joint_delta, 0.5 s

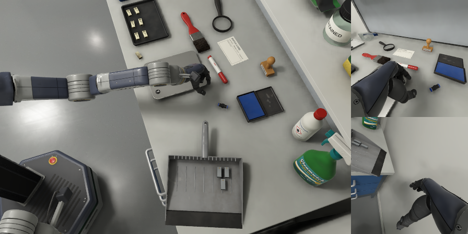R joints -13 68 -22 74 4 -107 30, 592 6 173, 0 0 -100, 100 0 0, 96, tips 15 -12 123, 21 106 124, 4 106 125, -13 107 122, -28 104 102. L joints 48 60 -28 53 0 -69 78, 618 629 56, 51 2 -86, 3 -100 0, 18, tips 15 -24 125, 15 -70 125, 6 -43 74, -10 -40 66, -21 -39 60. Torso joints 521. Camera 781 114 979, -21 35 -91, 89 45 -2

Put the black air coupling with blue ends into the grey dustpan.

R500500500501500499500500 L412553507325460618604501t500500500i500501500m500500500r500500499l500500499
